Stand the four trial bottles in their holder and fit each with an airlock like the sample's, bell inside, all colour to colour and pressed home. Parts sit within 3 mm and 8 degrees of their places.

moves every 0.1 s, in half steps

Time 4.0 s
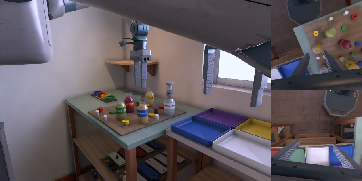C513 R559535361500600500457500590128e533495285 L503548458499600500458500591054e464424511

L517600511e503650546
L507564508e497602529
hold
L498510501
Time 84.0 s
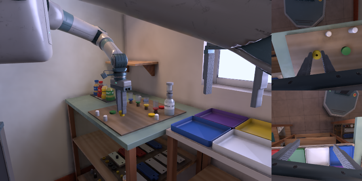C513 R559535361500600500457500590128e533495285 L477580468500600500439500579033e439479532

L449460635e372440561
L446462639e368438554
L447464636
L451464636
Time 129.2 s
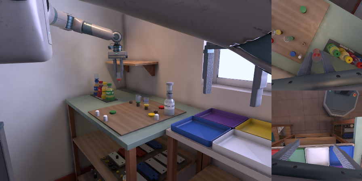C513 R559535361500600500457500590128e533495285 L467547554500600499405501531032e386453545

L397486607503540501500e423508492
L401484607503542501500e433506491
L405484602503544501500
L412488594501546502500
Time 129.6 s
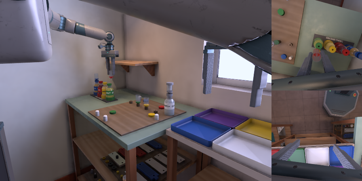C513 R559535361500600500457500590128e533495285 L451545571500600500414500552032e373455544

L420492583500546500500
L431494570500548500500
L436496562503546501500
L433496569503538501500
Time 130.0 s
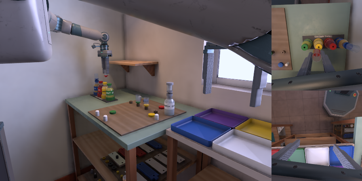C513 R559535361500600500457500590128e533495285 L439545584500600499431501572032e367456543

L424498578503524501500
L426508577
L436518567
L458516544
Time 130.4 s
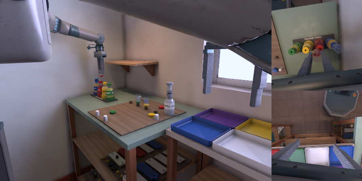C513 R558535361500600500457500590128e533495285 L427547597500600500439501579032e365457542

L478508523
hold
hold
hold
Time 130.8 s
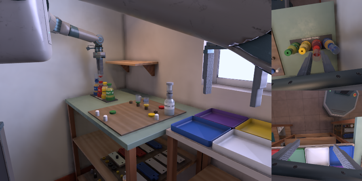C513 R559535361500600500457500590128e533495285 L425547599500600500439500579032e365457542

L498498496
hold
L498498496
L495500496
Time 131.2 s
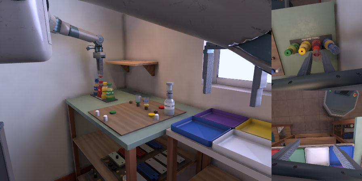C513 R559535361500600500457500590128e533495285 L425548599500600500439500579032e365457542

L495506496
L495512496
L497516495
L498516496
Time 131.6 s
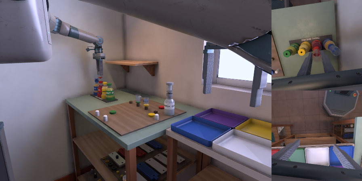C513 R559535361500600500457500590128e533495285 L425550599500600500439500579032e365458542

L498514496
L499510498
hold
hold
